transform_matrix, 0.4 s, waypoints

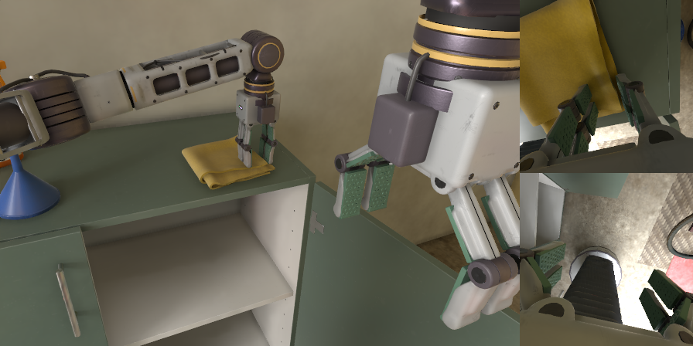R 507 29 1100, 0 0 -100, 0 -100 0, 112. L 630 595 889, -1 0 -100, 100 4 -1, 40. Camera 298 -137 1306, 37 78 -50, 91 -41 4
right matrix: 1.000 0.000 -0.002 0.507 0.000 -1.000 -0.002 0.029 -0.002 0.002 -1.000 1.100; gripper: 0.112
left matrix: -0.044 0.999 -0.013 0.630 0.999 0.044 0.001 0.595 0.002 -0.013 -1.000 0.889; gripper: 0.040

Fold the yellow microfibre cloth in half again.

right matrix: 1.000 0.000 -0.001 0.507 0.000 -1.000 -0.001 0.029 -0.001 0.001 -1.000 1.100
left matrix: -0.044 0.999 -0.012 0.630 0.999 0.044 0.002 0.596 0.002 -0.012 -1.000 0.900; gripper: 0.050
